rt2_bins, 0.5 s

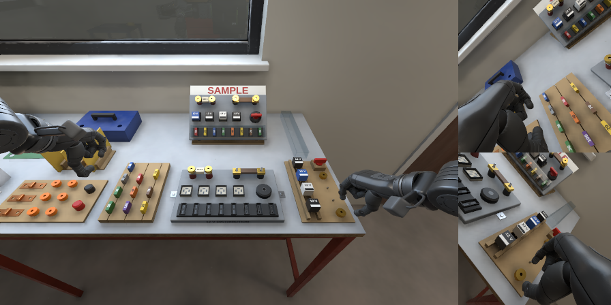R 374 -320 73, 0 0 -100, 94 34 0, 20, tips 15 23 124, 15 71 126, 6 43 74, -10 40 66, -21 39 60. L 431 332 164, 0 0 -100, -100 1 0, 19, tips 17 -23 107, 17 -71 108, 6 -43 74, -10 -40 66, -21 -39 60. Base. Head 0 40. Camera 101 0 512, 73 0 -68, 0 -100 0

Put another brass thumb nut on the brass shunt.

0 128 128 109 128 128 128 202 128 128 128 128 128 128 128 128 128 128 128 128 128 128 128 128 128 128 128 128 128 204 128 128 128 128 128 128 128 128 128 128 128 128 128 128 128 128 128 128 128 128
